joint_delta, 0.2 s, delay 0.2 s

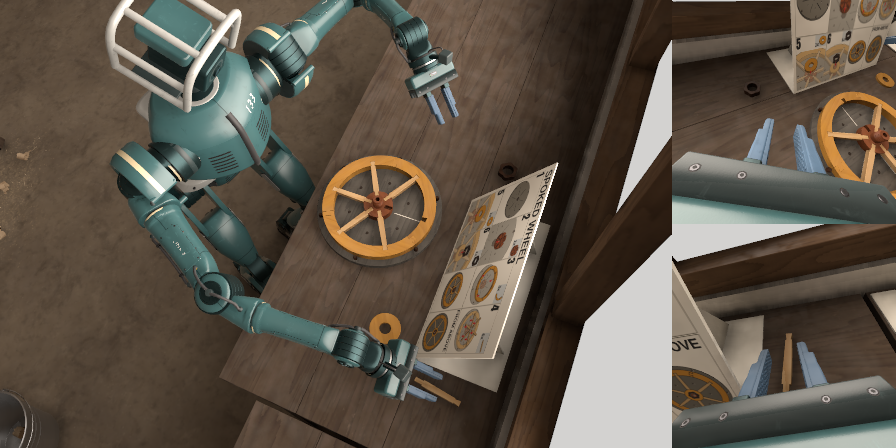R joints 80 15 -73 38 -106 39 -2, 790 -132 859, 73 31 -61, 39 -92 0, 36. L joints 128 103 -114 126 -93 56 6, 433 379 937, 72 -26 -65, -34 -94 0, 28. Torso joints 255. Base. Camera 889 -318 2081, -37 25 -90, 74 66 -12

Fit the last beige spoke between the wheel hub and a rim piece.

R470496498490496461490500
